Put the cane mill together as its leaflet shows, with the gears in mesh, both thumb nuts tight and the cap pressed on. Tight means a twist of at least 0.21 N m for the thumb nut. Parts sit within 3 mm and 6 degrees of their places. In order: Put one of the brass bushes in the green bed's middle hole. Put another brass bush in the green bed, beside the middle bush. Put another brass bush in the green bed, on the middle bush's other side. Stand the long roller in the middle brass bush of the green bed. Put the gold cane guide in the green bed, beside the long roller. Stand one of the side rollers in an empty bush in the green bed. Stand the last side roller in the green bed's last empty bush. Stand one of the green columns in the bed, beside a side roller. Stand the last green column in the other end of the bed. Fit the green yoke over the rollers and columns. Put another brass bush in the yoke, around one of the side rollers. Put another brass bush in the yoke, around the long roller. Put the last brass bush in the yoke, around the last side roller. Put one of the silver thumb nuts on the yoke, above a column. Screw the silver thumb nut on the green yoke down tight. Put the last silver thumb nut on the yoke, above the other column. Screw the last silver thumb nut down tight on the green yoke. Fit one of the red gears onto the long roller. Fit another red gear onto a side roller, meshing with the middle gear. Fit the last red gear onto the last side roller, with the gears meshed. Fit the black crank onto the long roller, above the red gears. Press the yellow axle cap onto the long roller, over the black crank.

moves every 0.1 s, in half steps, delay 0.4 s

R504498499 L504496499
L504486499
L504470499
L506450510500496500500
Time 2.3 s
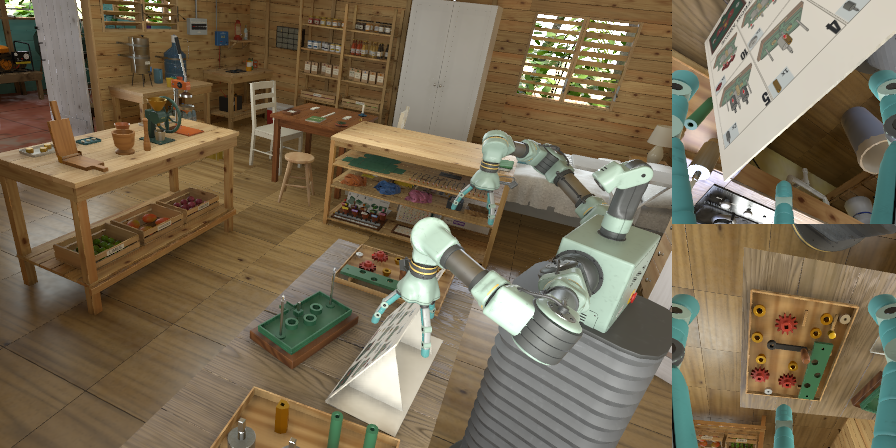C525 R641644613500600500429500430142t500418647i571541647m429541647e703601643 L562660465500600500571500570142t500582647i571459647m429459647e608616414

R504498501 L506434526500490500500
L509428547500482500500
L510430562500478500500
L512434571500474500500
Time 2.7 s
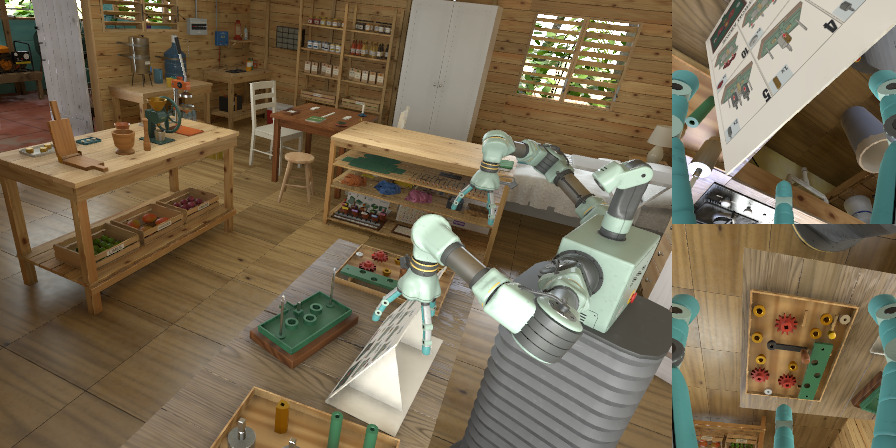C525 R641644613500600500429500430142t500418647i571541647m429541647e703601643 L562657465500600500571500570142t500582647i571459647m429459647e608615414

L513432577500470500500e465444553
L515424584502468500500e481412561
L516418588501466502500e488402569
L517416592501466502500
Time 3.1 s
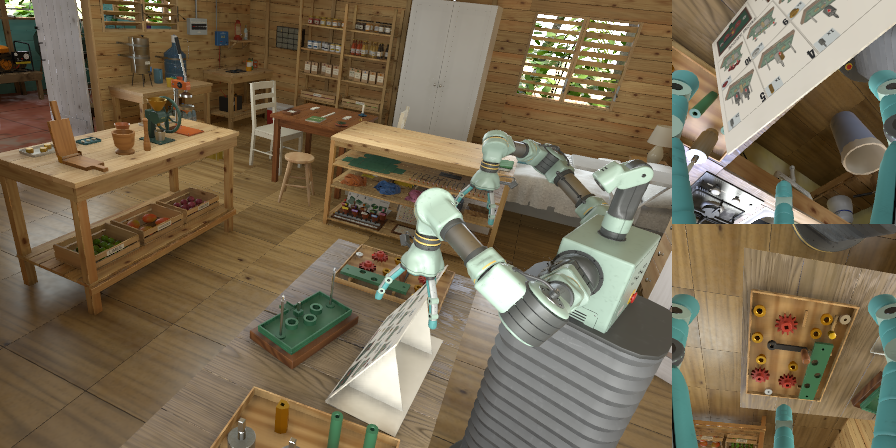C525 R641644613500600500429500430142t500418647i571541647m429541647e703601643 L563645474500600500563500578142t500582647i571459647m429459647e602611419

L515424584502470500500
L512442564502476500500
L509462541502484500500
L506480518
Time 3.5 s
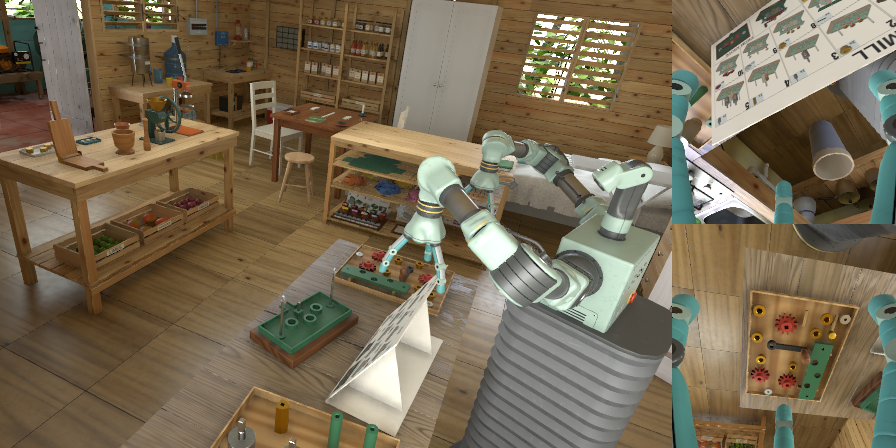C525 R641644613500600500429500430142t500418647i571541647m429541647e703601643 L565632489500600499546501589142t500582647i571459647m429459647e598597429

hold
L504494499
hold
hold
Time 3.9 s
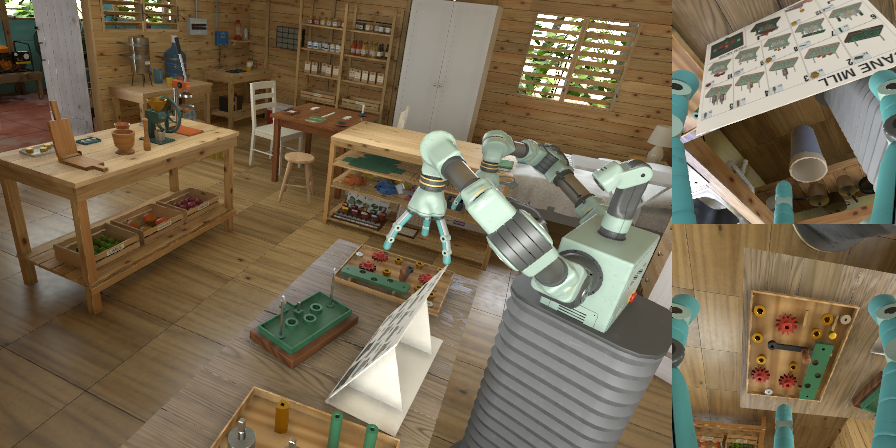C525 R641644613500600500429500430142t500418647i571541647m429541647e703601643 L566623500500600499533501595142t500582647i571459647m429459647e597585440

hold
hold
L506496499
hold
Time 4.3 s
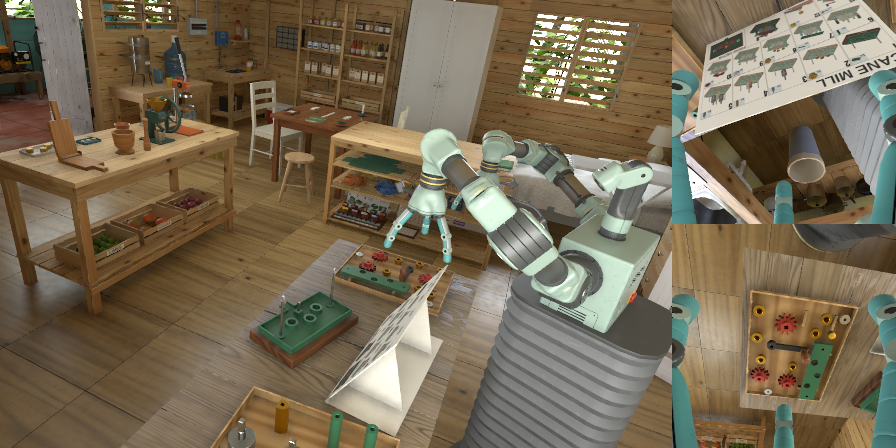C525 R641644613500600500429500430142t500418647i571541647m429541647e703601643 L566623500500600500533500595142t500582647i571459647m429459647e597585440

L507494497
hold
hold
L504498501
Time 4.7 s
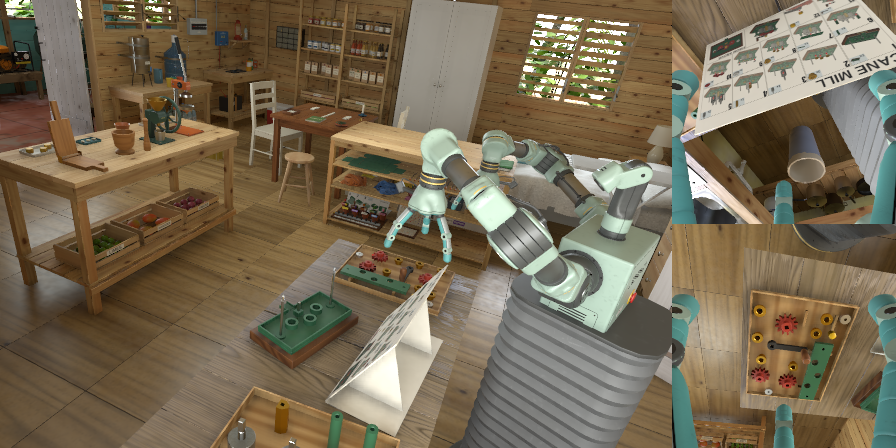C525 R641644613500600500429500430142t500418647i571541647m429541647e703601643 L567622500500600500533500595142t500582647i571459647m429459647e597585441

hold
B500497502
B500489507
B500478514
B501466521
B501456527
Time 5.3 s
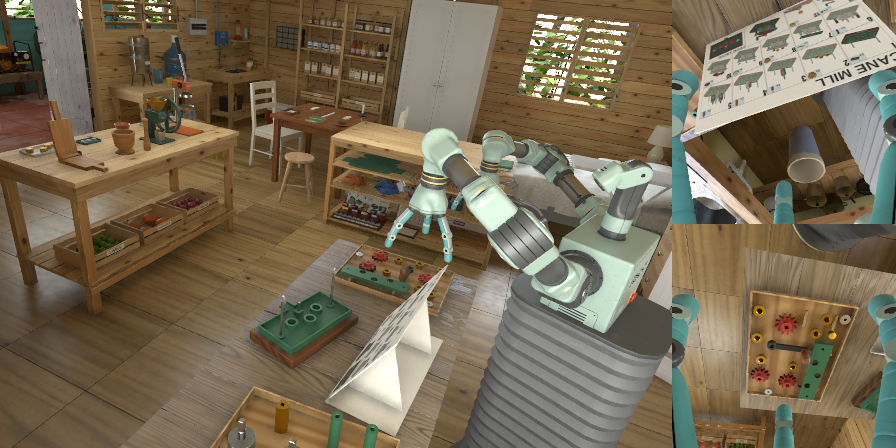C525 R641644613500600500429500430142t500418647i571541647m429541647e703601643 L567622500500600500533500595142t500582647i571459647m429459647e598585440

L512492509 B502447533
B502440538
B503435541
B503432543
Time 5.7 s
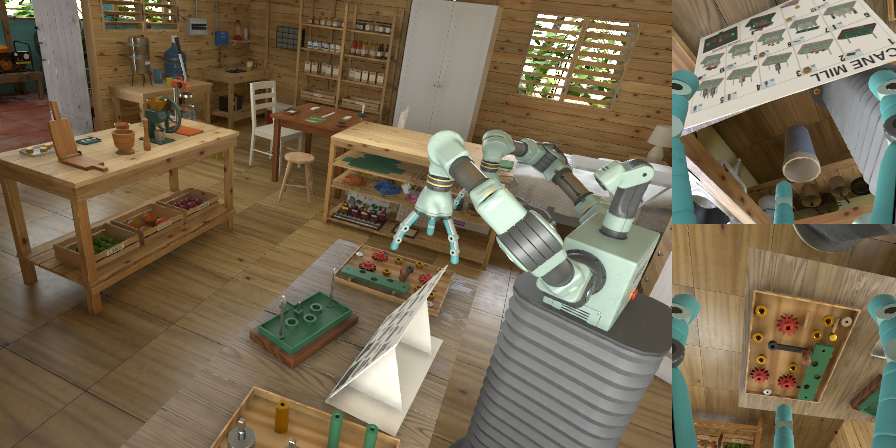C525 R642644616501600500431501427142t500418647i571541647m429541647e705601649 L572623500501600500529500596142t500582647i571459647m429459647e606585443

B503430544
B503431544
B503433542
B503438539
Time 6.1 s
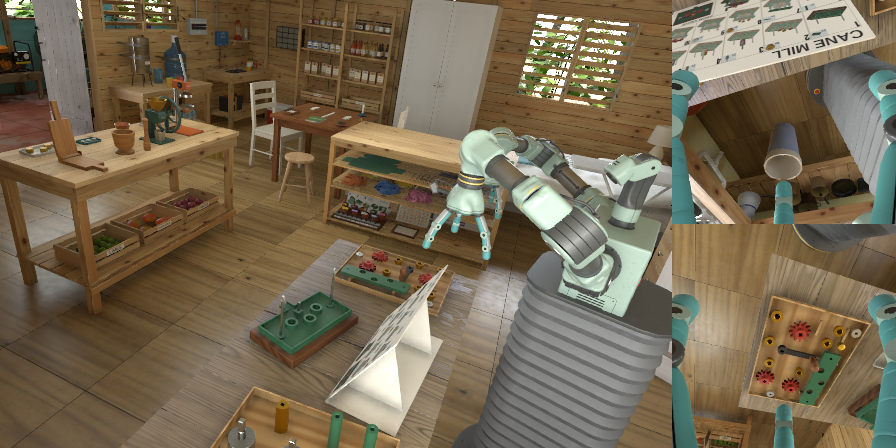C525 R650644628500600500439500421142t500418647i571541647m429541647e707601666 L592622506500600500519500598142t500582647i571459647m429459647e631585451

B502445534
B501453529
B501462524
B501473517
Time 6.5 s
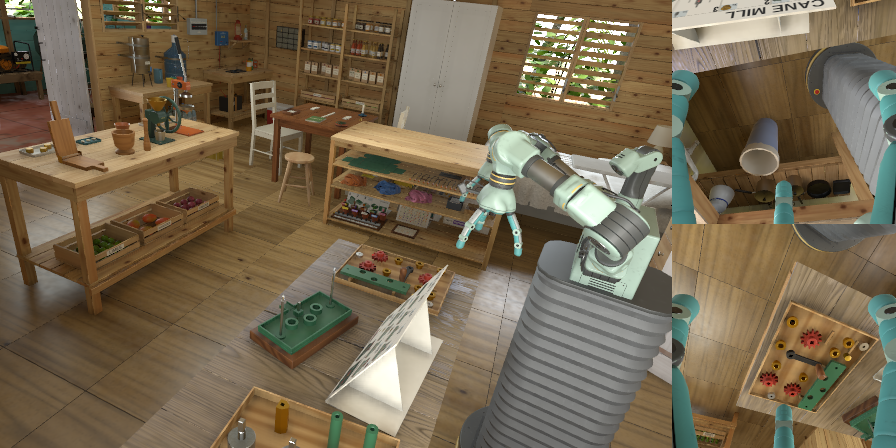C525 R656644643500600500451500413142t500418647i571541647m429541647e707601691 L616622514500600500505500600142t500582647i571459647m429459647e664585467

B500485510
B500494504
B500496506
B499493512
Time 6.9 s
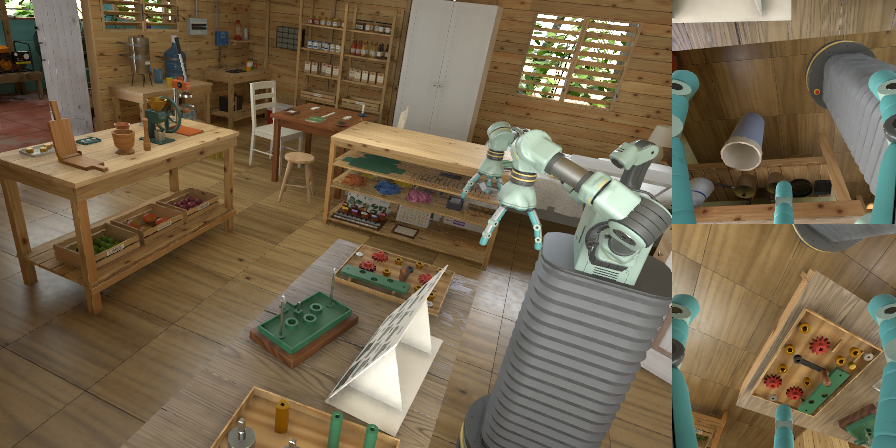C525 R658644653500600500458500409142t500418647i571541647m429541647e706601701 L628622521500600500498500600142t500582647i571459647m429459647e677585475

B499487520
B499481527
B499476534
B499471541
